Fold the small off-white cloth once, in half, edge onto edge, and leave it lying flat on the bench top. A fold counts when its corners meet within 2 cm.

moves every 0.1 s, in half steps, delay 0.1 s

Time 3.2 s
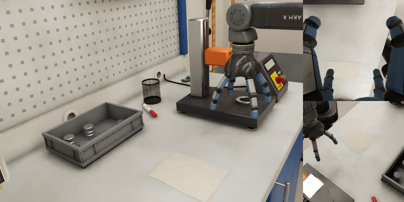C523 R561586435500600500512500401150t500414647i586500647m500586647r414500647e619530364

hold
Ri503500499r497500499
Ri511500495r489500495
Ri517500491r483500491
Ri521500487r479500487
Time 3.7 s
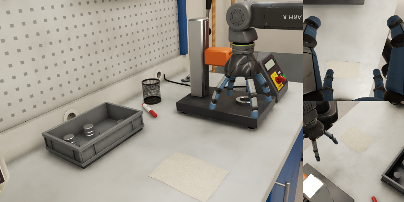C523 R561586435500600500512500401150t500414647i587500646m500586647r413500646e619530364

Ri517500489r483500489
Ri512500492r488500492
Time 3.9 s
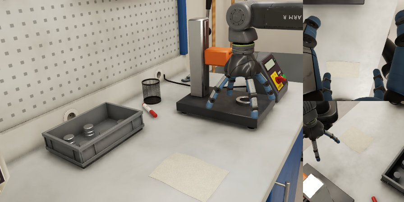C523 R561586435500600500513500401150t500414647i598500641m500586647r402500641e619530364

Ri508500494r492500494
hold
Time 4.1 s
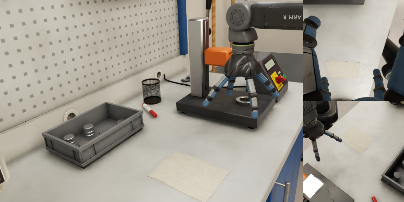C523 R561586435500600500513500401150t500414647i611500632m500586647r389500632e619530364

Rt500501500
R491500495500496500500t500506500m500494500
R479500488500492500500t500511500m500489500
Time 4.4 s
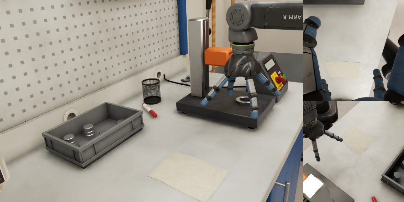C523 R561586435500600500513500401150t500414647i614500629m500586647r386500629e619530364

R460502476500484500500t500512500m500489500
R443502465500478500500t500509500m500490500
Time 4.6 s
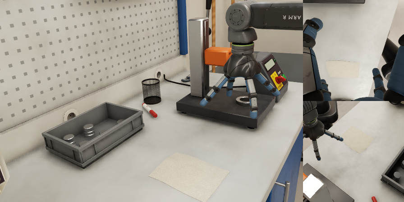C523 R561586435500600500513500401148t500418647i615500629m500582647r385500629e619530364

R429506457500472500500t500507500m500489500
R418508451500468500500t500505500m500489500
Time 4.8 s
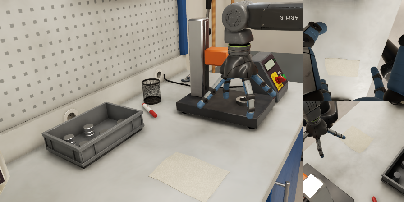C523 R557586432500600500519500402130t500427647i615500629m500573647r385500629e618530364

R415512448500466500500t500505500m500489500
R413514447500466500500t500506500m500489500
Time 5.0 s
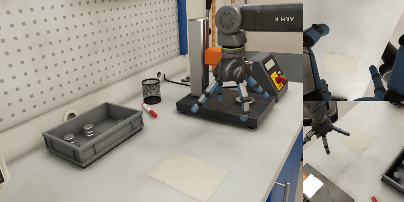C523 R552586429500600500525500403122t500430647i615500629m500568647r385500629e617529365

R413518447500466500500t500507500m500489500
R413522447500466500500t500508500m500489500
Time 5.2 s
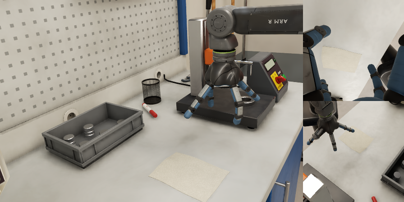C523 R544587424500600500535500407110t500434647i615500629m500560647r385500629e615529366

R415526448499464502500t500508500m500489500
R415530448499464502500t500508500m500495500
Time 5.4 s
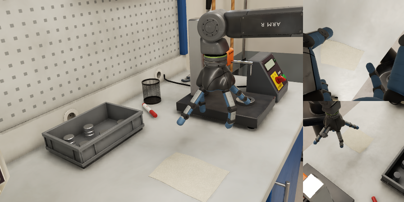C523 R538589420500600500544500410098t500439647i615500629m500554647r385500629e612529368

R416536450500464500500t500508500m500495500
R418540451500466500500t500507500m500496500
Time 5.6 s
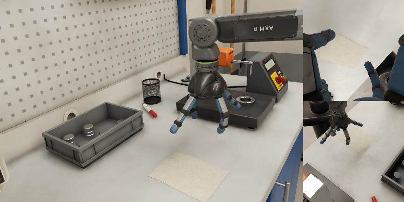C523 R531591416500600500552500415088t500444647i615500629m500548647r385500629e610530369

R425542456500468500500t500506500m500499500
R434544459500470500500t500504499i499500501m500491498r501500501
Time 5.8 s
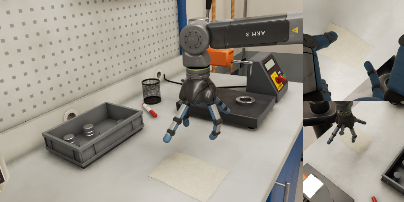C523 R525594412500600500560500420081t500449647i615500629m500547647r385500629e607531372

R446540468499474502500i500500499m500498500r500500499
R459536473500480500500t500503499i499500500m500496499r501500500
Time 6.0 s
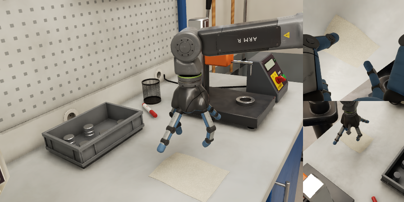C523 R521596410500600500565500424078t500451647i615500629m500546647r385500629e604532374

R472526483500486500500t500509499i498500501m500490498r502500501
Rt500503500i504500496m500502500r496500496
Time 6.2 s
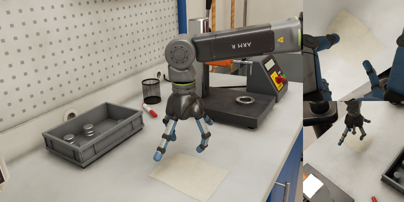C523 R517599407500600500570500429073t500453646i613500630m500542646r387500630e602533375

Rt500500501i504500496r496500496
Ri504500496r496500496
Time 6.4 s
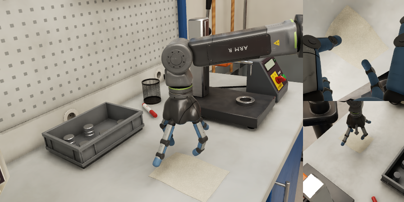C523 R514602405500600500573500432063t500459646i609500634m500537645r391500634e601533376

Ri504500496r496500496
Ri504500496r496500496
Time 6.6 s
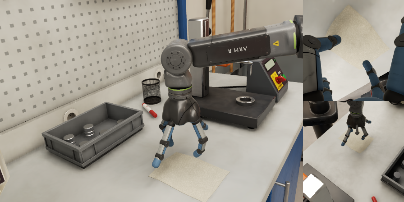C523 R514602405500600500573500432071t500456647i610500633m500543646r390500633e601533376

Rt500501500m500499500
R504508491t500507500m500494500
R508522479t500512500m500488500
